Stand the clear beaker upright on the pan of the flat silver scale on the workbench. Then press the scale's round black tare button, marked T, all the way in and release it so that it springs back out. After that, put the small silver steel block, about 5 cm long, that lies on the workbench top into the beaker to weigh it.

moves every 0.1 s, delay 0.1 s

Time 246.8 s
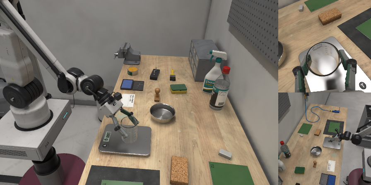C533 R492649406565567464452500412090e371523450

hold
R497497501
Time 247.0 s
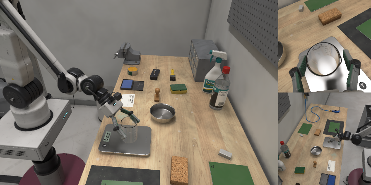C533 R492649406565567464452500412095e371523450

R492492504
R483483509
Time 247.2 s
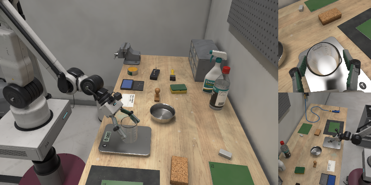C533 R492649406565567464452500412095e369523450

R475475514
R467474512500501500500
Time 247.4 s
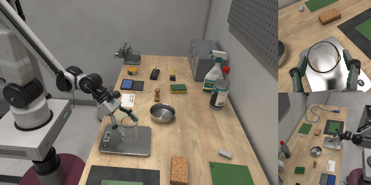C533 R490647407565567464452500412095e366522451

R460481504499503499500
R458494492499506498487
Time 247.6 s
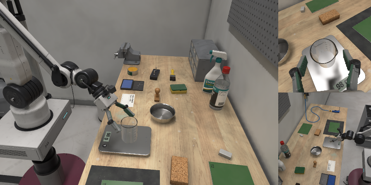C533 R483641410565567464452500412095e350522456

R458507480498508497500
R462517473498509496470
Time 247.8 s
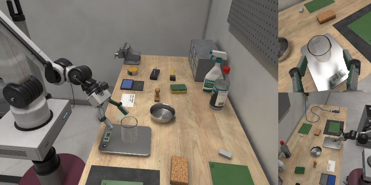C533 R476640408564566461449500414090e344523457

R464521471498509497500
R469520474498508498469
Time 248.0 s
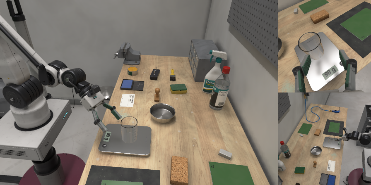C533 R471642405564564458445500416071e344523458

R476515480498507498500
R484510487
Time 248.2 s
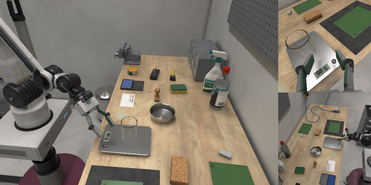C533 R465646400563563455442500419057e346523458

R492506493
hold
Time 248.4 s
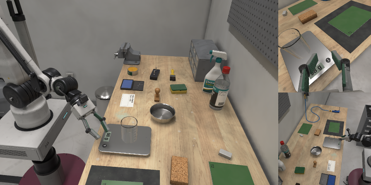C533 R462648397563561452439500421040e349523457

hold
hold
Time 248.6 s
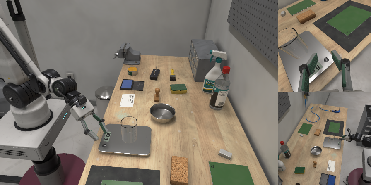C533 R461649397562561452439500421040e349522457

hold
R503507498500500500474
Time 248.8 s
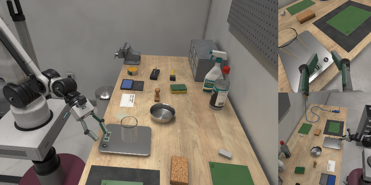C533 R461649397562562452438500421040e349522457

R506514496500500500460
R508522494
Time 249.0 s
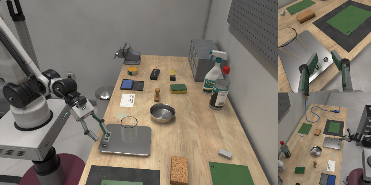C533 R462650396562561452439500421030e354522455

R507525495
R504523497
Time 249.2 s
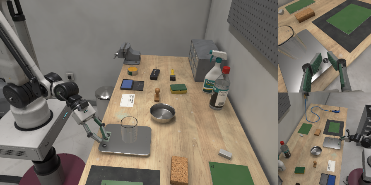C533 R463655395562561451439500421004e363522451

R502520499
R500515500
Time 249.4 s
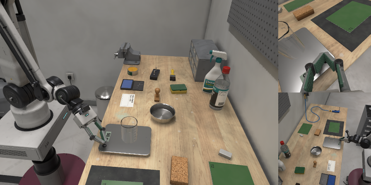C533 R464658395563561451439500421000e370523448

R500511500
hold
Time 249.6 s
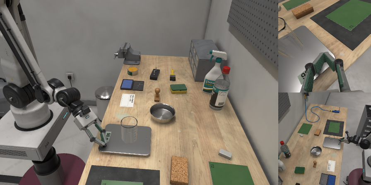C533 R464660395563561451439500421000e374523447

R500504500
hold
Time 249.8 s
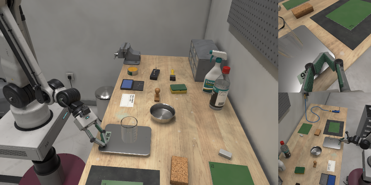C533 R464660395563561451439500421000e375523446

hold
hold
R500494500
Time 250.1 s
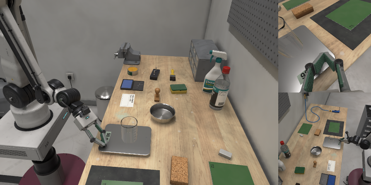C533 R464660395563561451439500421000e375523446

R501483500
R505465500
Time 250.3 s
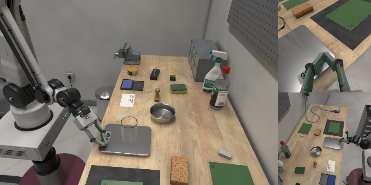C533 R464658395562562452438500421000e370523448

R511451500499500500508
R522440501499499499500
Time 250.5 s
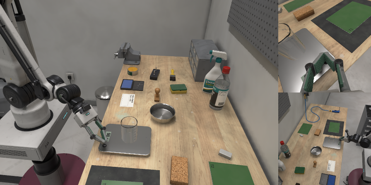C533 R465651395562562452438500421000e358522454

R534435501499498499511
R547438500499498498500
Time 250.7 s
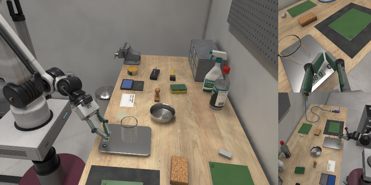C533 R470641395562562452439500421011e347523458

R558447500498498498507
R569466500498497497500
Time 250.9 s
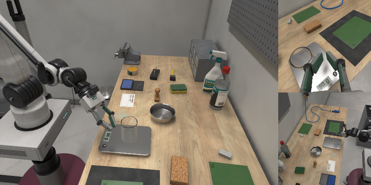C533 R479631395563562452440500420017e345523458

R577486501498497497508
R581504501499497498500
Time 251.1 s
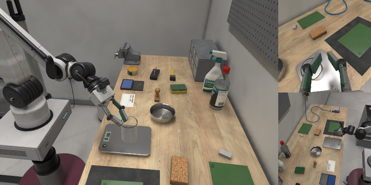C533 R491627395564560453441500419024e353522455

R581515501499497498508
R580521501499498498500
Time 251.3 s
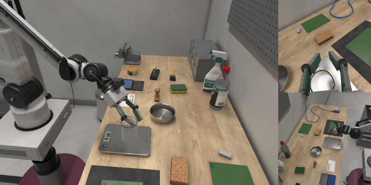C533 R502628395565560453442499419027e360522453

R580523501499498498508
R580523501
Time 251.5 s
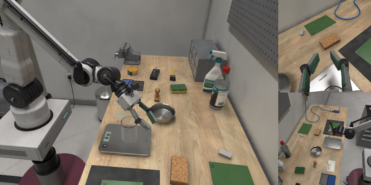C533 R519633395567558453443500418039e382525448

R580522501499499499508
R579522501499499498500
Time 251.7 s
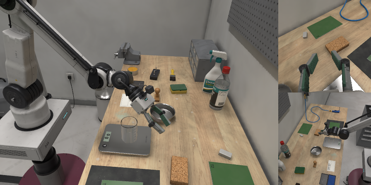C533 R529636395567558454443500418041e388526446

R579523501499499498507
R579523501
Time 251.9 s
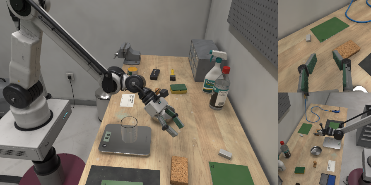C533 R546641395568557453444499417052e407533443

R578522501499500498506
R571520501
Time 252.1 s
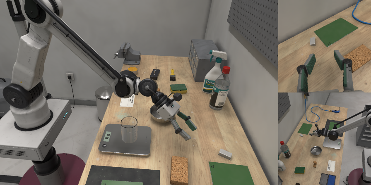C533 R559644395568556453444500417058e418539442

R562517501
R548513500
